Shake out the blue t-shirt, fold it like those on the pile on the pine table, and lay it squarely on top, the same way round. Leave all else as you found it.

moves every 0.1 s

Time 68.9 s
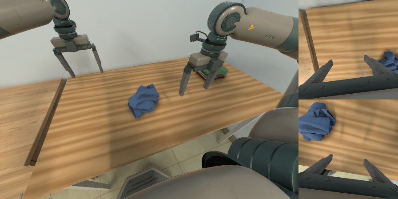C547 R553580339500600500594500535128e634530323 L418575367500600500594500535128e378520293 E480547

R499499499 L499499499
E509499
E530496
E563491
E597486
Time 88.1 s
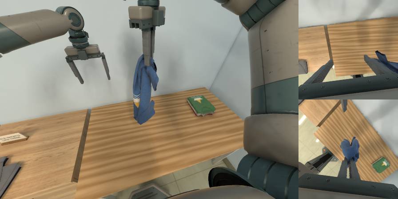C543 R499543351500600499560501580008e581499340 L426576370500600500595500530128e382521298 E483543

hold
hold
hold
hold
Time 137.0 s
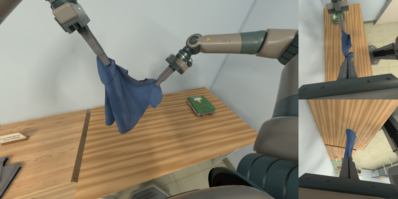C543 R510580367434572477532499405002e620520330 L458542347532594510530500404003e379524297 E483543

R521469501507501481500e490470494 L483513496
R520467501507501481500 L484513496
R519465500507501481500 L484514496
R518464500506501481500 L483515496
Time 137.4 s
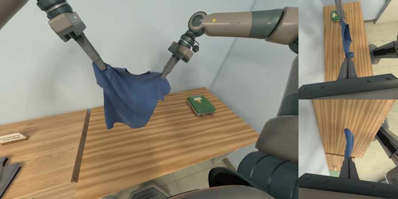C543 R517570368451585484530500405002e618510327 L453547346533594510530500404003e374528295 E483543

R516463499506500481500e479469497 L483516497
R515463499506500482500e478471498 L483516497
R511468498505500484500e480476499 L486514497
R508474499504501488500 L489510497
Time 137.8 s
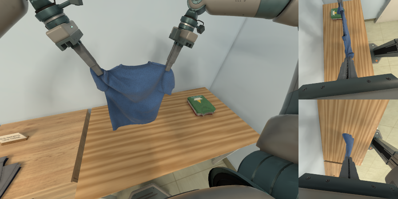C543 R522558369469594490530500405002e612500325 L448552346533594510530500404003e370533293 E483543

R505484498503501492500 L494505497
hold
L499500498
hold
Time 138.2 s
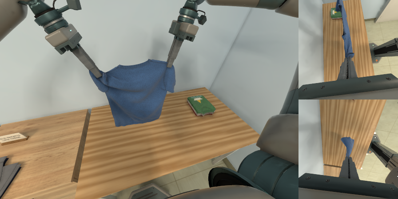C543 R523554369475597493529500404002e610497324 L447554345533594510530500404003e369534292 E483543

hold
hold
hold
hold
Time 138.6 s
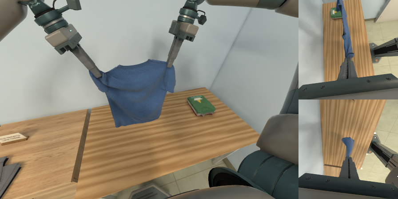C543 R523554369475597493529500404002e610497324 L447554345533594510530500404003e369534292 E483543

hold
hold
hold
hold
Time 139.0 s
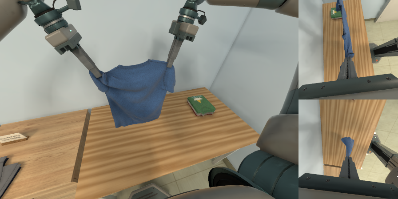C543 R523554369475597493529500404002e610497324 L447554345533594510530500404003e369534292 E483543

hold
hold
hold
hold
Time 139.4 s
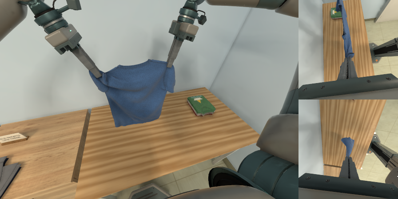C543 R523554369475597493529500404002e610497324 L447554345533594510530500404003e369534292 E483543

hold
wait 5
R502484494 L502484494502500496500
R503468489 L505469490503500491500
R505449483e497482488 L507450483504500487500e492488488
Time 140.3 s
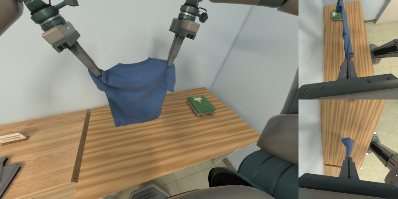C544 R524551367475597493529500404002e610496323 L448551344536593512530501405003e368533290 E483543

R504448484e493481489 L506448484504500486500
R495491511e484496508 L497489511504500485500
R486540540e475515529 L488537540504501485500
R485557547e477522533 L485556547503500489500
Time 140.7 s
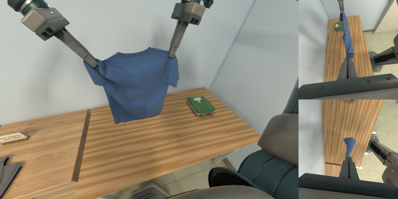C543 R523544370475597493529501404002e606493326 L448543347550585516529500404003e364536290 E483543

R490536531e487513519 L490535531
R504477486e506491489 L504477486
R516437451e516477471 L515436451
R511464468e507489487 L509464468
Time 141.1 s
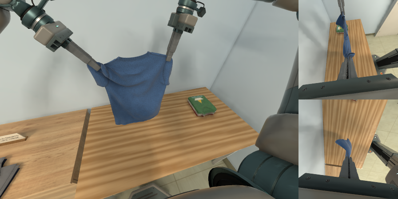C544 R523546370475597493529500404002e608493320 L448545347555582517530500405003e364539283 E483543

R498523509e487512518 L496523509
R488554537e478522532 L487555537
R487547539 L486547539
R495519514 L494519513
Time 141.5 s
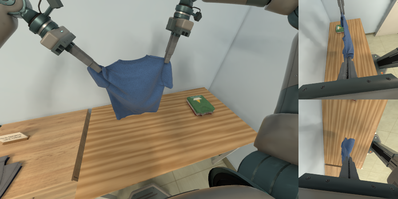C543 R521553377475597492529500404002e603497329 L446553354555582516529499404003e363545289 E483543

R505499484 L504498483
R511489465 L510490465
R511490465 L510490464
R507496479 L506496479
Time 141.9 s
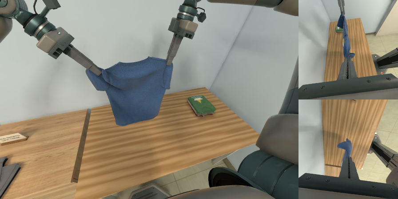C543 R523552370475597494529502404002e609496325 L448552347554582518530501405003e361544286 E483543

hold
hold
hold
hold
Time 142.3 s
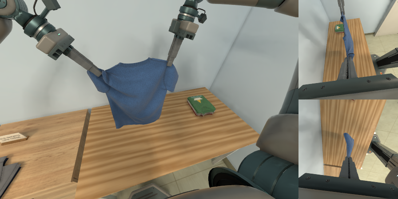C544 R523553369475597492529500404002e610497324 L448553346555582517530500405003e361545285 E483543

hold
hold
hold
hold
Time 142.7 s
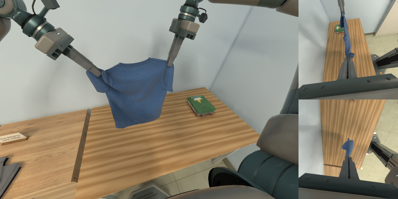C543 R523553368475597493529501404002e610497325 L448552346555582517530500405003e360545286 E483543

hold
hold
hold
hold
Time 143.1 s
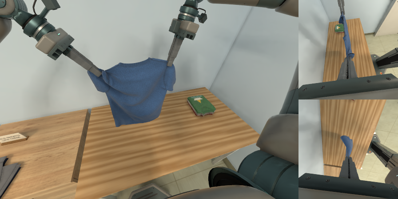C544 R523553369475597493529500404002e610497324 L448552346555582517530500405003e361545285 E483543

hold
hold
hold
hold
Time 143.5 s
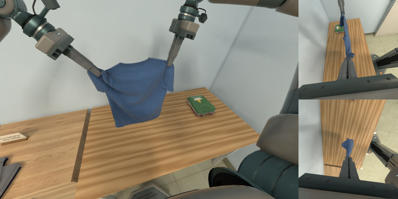C543 R523553369475597493529501404002e610497325 L448552346555582517530500405003e361545285 E483543

hold
hold
hold
hold
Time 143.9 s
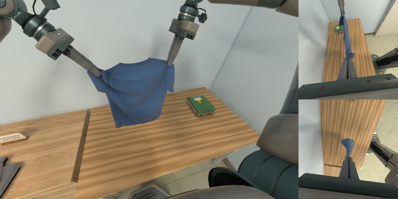C543 R523553369475597493529500404002e610497324 L448552346555582517530500405003e361545285 E483543

hold
hold
hold
hold
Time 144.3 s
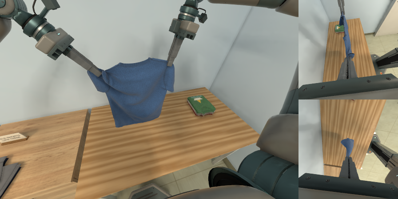C543 R523553369475597493529500404002e610497324 L448552346555582517530500405003e361545285 E483543

hold
hold
B499500500
B490500500
B475500500
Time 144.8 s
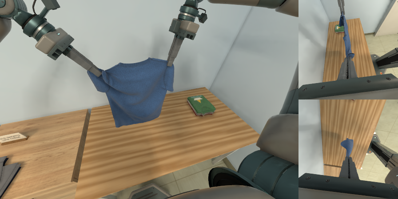C544 R523553368475597493529500404002e610497323 L448553345555582517530500405003e361544284 E483543

B460500500
B451500499
B451500499
B460500499
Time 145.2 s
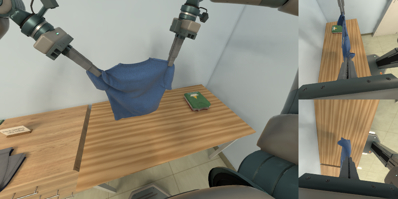C543 R524552368475597493529501404002e611497324 L448552345554582518530501405003e360544285 E483543

B476500500
hold
hold
hold
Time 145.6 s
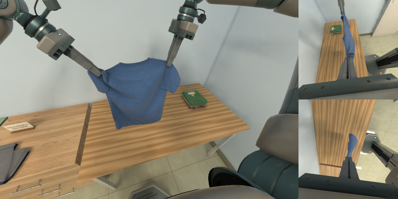C543 R523553370475597493529501404002e609497326 L448553347555582517530500405003e361545286 E483543

hold
hold
hold
hold
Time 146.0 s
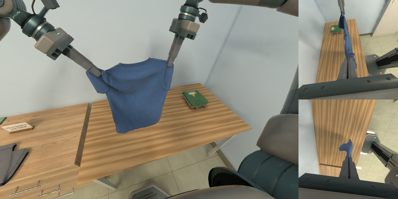C543 R524553368475597493529501404002e610497324 L448552345554582517530500405003e360544285 E483543

hold
hold
hold
hold
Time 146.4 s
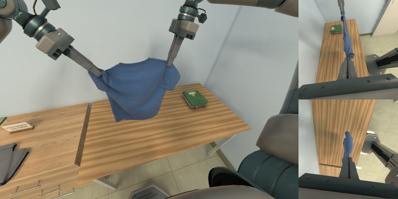C544 R523553369475597493529500404002e610497324 L448553346555582517530500405003e361545285 E483543

hold
hold
R500499498 L500499498
R499500498 L499500498
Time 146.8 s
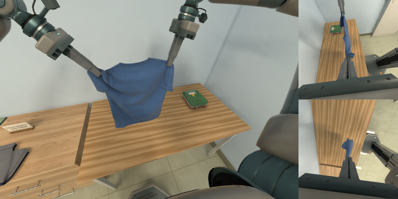C543 R523553369475597493529501404002e610497325 L448552346555582517530500405003e360545286 E483543

R499501492499500499500 L499501492499500500500
R500500482498500499500 L499501482498500500500
R500500469497500498500 L499500468497500500500
R500500459497500498500 L499500458496500500500
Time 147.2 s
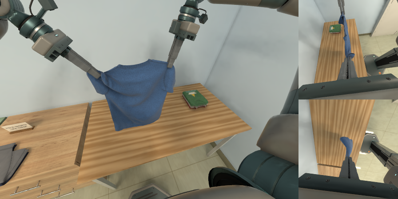C544 R523553364476597491529499404002e611497323 L448553341555582516530499405003e359545283 E483543

R500500454496500498500e506495492 L499501453496500500500
R500501453496499498500e506495491 L499502453495501499500
R500501454495499498500e504494492 L499502454495501499500
R499502454495499497500 L499502454494501499500
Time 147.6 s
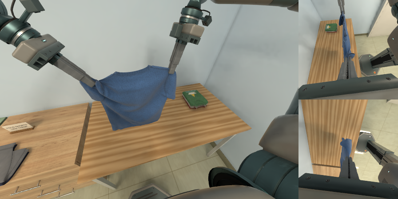C543 R523554350478597488529494405002e614495320 L448554327555583512530494405003e354546278 E483543

R499502454495500497500 L499502454494500500500
R500501453495500497500 L499501453495500500500
R500501453495500498500e503495492 L499501452495500500500
R500501453495500498500 L499501452495501499500
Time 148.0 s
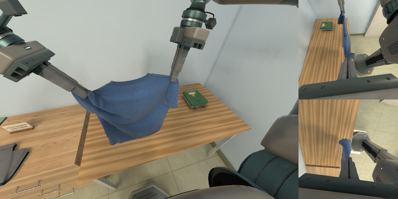C543 R523555335481597483529489405002e616494317 L448554312555583508530489405003e350546271 E483543

R500501453495500498500 L499501452495501499500
R500501453495499498500 L499502453495501499500e488500478
R500501454495499498500 L499502453494500500500e488496477
R500501453495499498500 L500501453494500500500
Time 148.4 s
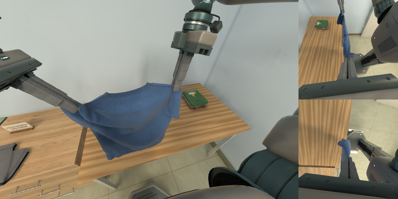C543 R523556321483596478530484406002e617492315 L447555298556583504530484406003e346545264 E483543

R500501453495500497500e498491493 L500501453494501500500
R500501453496500497500e497493495 L500501453495501499500
R500501453495500497500e497499502 L499501453495501499500
R500501456 L499501455495500499500
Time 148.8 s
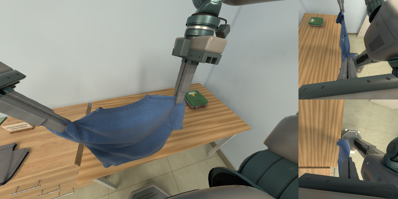C543 R522556306486596474529479407002e616489313 L447556283557582499529479407003e342544256 E483543

R500501463496499498500 L499501463
R500501473 L500501472496501500500
R501500484497500499500
R501500492498500500500 L501499492
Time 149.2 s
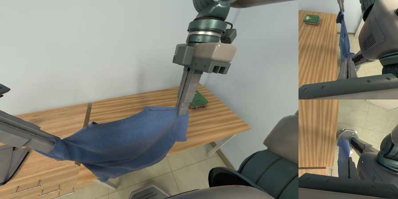C543 R522557297488595471529475408002e615489313 L447557273557582496529475408003e341544251 E483543

hold
L501499498500500500500
hold
L500499498
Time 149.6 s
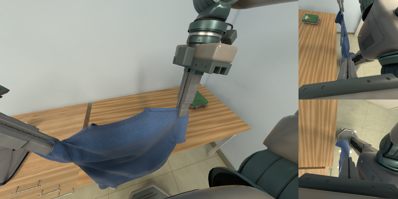C543 R522557296488594470529474408002e615489313 L447557272557582495529474408003e340544250 E483543

hold
R500503499e499504501 L500503499e500505499
R501509500e499509501 L500509499e500510499
R501516499e499517501 L500516499e500518499
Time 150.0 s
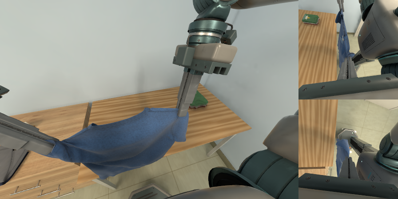C543 R522557296488595470529474408002e615489313 L447557273557582495529474408003e340544250 E483543

R501522499e499523501 L500522499e500524500
R501529499e499528502 L501529499e500529500
R501533499e499530503 L501533499e499532499
R501532499e499530503 L501531498e499531499
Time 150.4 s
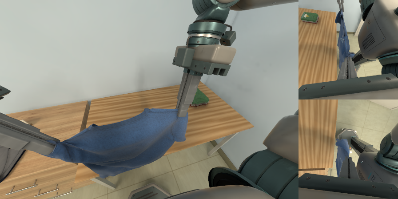C543 R522558296488595470529474408002e615489314 L447558273557582495529474408003e340544250 E483543

R501530499e499530503 L500530498e499531499
R501528498e499529502 L500528499e500530500
R501526498e499528501 L500527499e500529501
R501526499e499528501 L500526499e500529501
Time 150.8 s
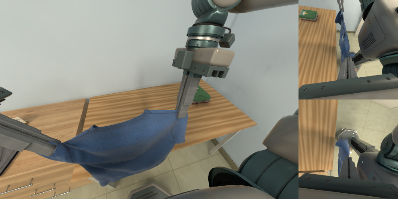C543 R522559296488594470529474408002e615489314 L447558272557582495529474408003e340545250 E483543

R501527499e499528501 L500527499e500529501
R501526499e499528501 L501526499e500528501
R501527499e499528501 L501526499e500528501
R501526499e499528501 L501526499e500528501
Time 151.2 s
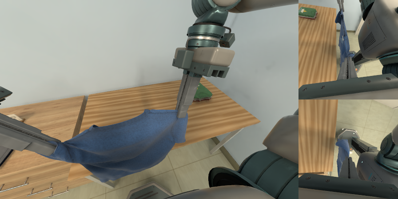C543 R522558296488594470529474408002e615489314 L447558273557582495529474408003e340545250 E483543

R501527499e499528501 L500526498e500529500
R501527499e499528501 L500527498e500529500
R501527499e499528501 L500527498e500529500
R501527499e499528501 L500527499e500529501
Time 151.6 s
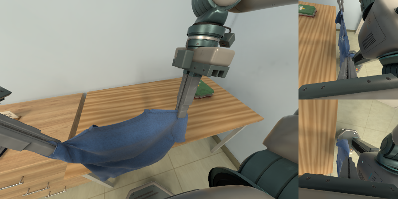C543 R522558296488595470529474408002e615489314 L447558272557582495529474408003e340545250 E483543

R501527499e499528501 L500527499e500529501
R501527499e499528501 L500526499e500529501
R501524499e499527500 L501524499e500527501
R501519499e500525499 L501519499e501523502
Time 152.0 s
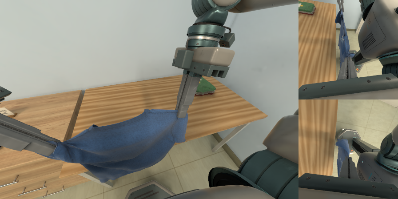C543 R522558296488595470529474408002e615489314 L447558272557582495529474408003e340545250 E483543

R501512499e500517499 L501512499e501516502
Re499509500
hold
hold
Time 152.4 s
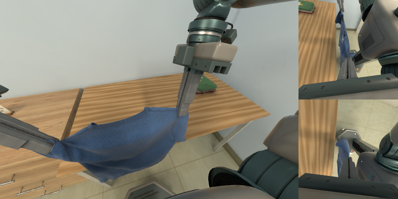C543 R522557296488595470529474408002e615489313 L447556273557582495529474408003e340544251 E483543

hold
E509504
E530515
E555527
E569534
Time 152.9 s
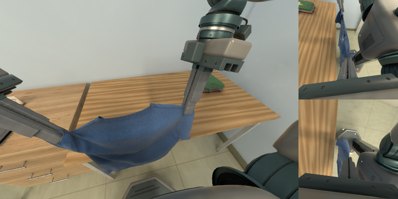C545 R526556295486595470524474406002e620488307 L450556276557582492523474406003e342543260 E486545

E560530
hold
hold
hold
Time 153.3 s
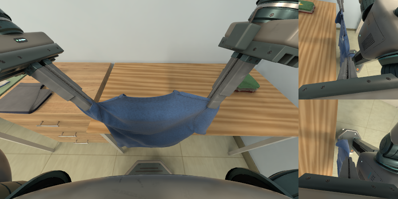C552 R540554289479595475501474403002e635486278 L462554288553582479501474403003e353541298 E500551

hold
hold
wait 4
R500502505 L499502505
R501505512 L499505512
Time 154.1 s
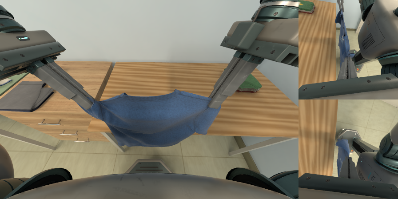C552 R541554289479595475501474403002e635486278 L462554288553582479500475403003e354541299 E500552

R501510522 L499510523
R501514530 L500514531
R501517535e493508521 L500517535
R501518537e492507522 L500518537
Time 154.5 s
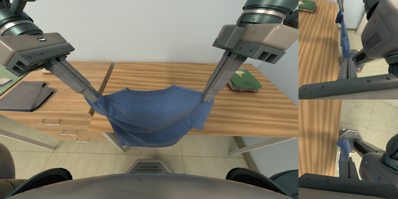C552 R541558298479594474501474404002e633488283 L462558297553582478500474404003e355546300 E500552

R501518536 L500519536
R501519536 L500519536
R501520536 L500520535
R501520536 L499520536
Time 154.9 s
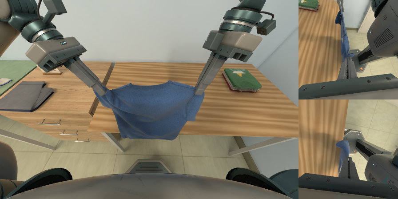C552 R541565310479594474501474404002e631492290 L462564309553582478500474403003e356552303 E500552

R501521535e490510521 L499521535
R500521534e489509521 L500521535
R500521534e489509521 L500522534
R500521534e489511522 L500522534
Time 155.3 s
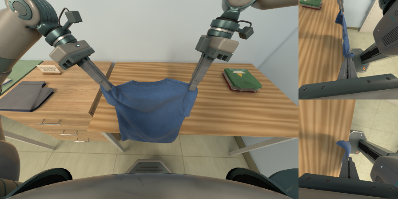C552 R541571321479594474501474404002e628495297 L462571321553582478500474403003e359557305 E500552

R501523534e489513522 L500523533
R501524533 L500523533
R501524533 L500524532
R501525532 L499525532
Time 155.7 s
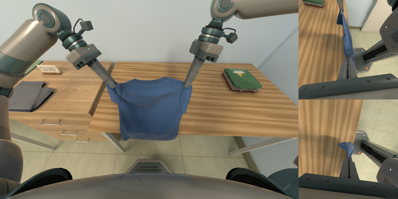C552 R541579332479594474501474404002e625499304 L462579332553582478500474403003e361561307 E500552

R500525532 L499526532e508511507
R500526531 L499526532
R500526531e486515521 L500526532
R501527531e486515521 L500526531
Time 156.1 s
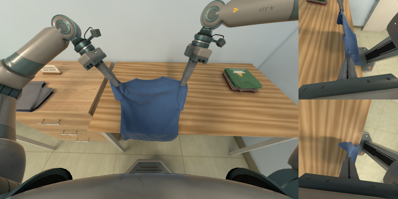C552 R541588343479594474501474404002e621504311 L462588343553582478500474403003e364565309 E500552

R501527531 L500527531
R501527531 L499528530
R501528531 L499528530
R500528531 L500528530
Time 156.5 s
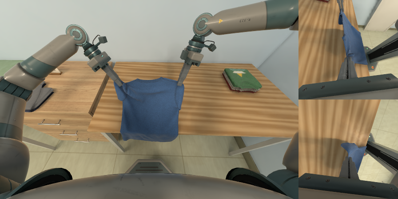C552 R541597354479594474501474404002e617510317 L462597353553582478500474403003e368569312 E500552

R500528530 L500527531
R500527530 L500527530
R501527530 L500527530
R501527530e481522519 L500527530
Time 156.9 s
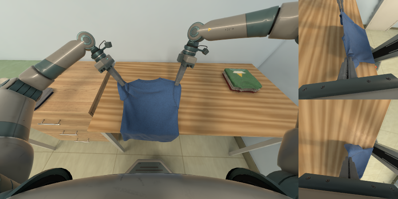C552 R541606364479594474501474404002e612517323 L462607363553582478500474404003e373573315 E500552

R501527531e480521518 L499527531
R500527531 L499527530
R500528530 L499528530
R500528530 L500528529
